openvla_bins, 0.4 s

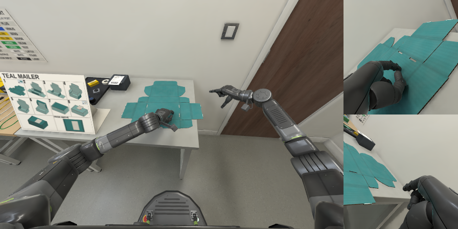R 272 -94 692, -37 29 88, -60 -80 1, 72, tips 15 -12 123, 15 106 124, 6 44 75, -10 40 67, -21 39 59. L -26 42 686, 9 48 87, -33 84 -43, 0, tips 33 -78 95, 28 -111 121, 6 -40 64, -10 -38 59, -22 -37 55. Base. Camera 1384, 0 -67 -75

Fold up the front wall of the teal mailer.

128 128 128 128 128 128 191 128 128 128 128 128 128 128 128 128 128 128 128 128 128 128 135 135 122 128 128 128 0 128 128 128 128 128 128 128 128 128 128 128 128 128 128 128 128 128 128
